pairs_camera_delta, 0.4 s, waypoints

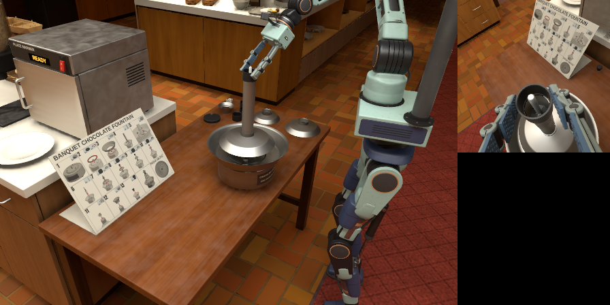R 78 -289 1307, -60 80 6, -54 -46 70, 52. Base. Camera 923, 1 -84 -54

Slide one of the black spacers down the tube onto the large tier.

position x=+0 y=+7 z=+4 rotation rx=+0.1 ry=+0.0 rz=+0.0 grip=-14
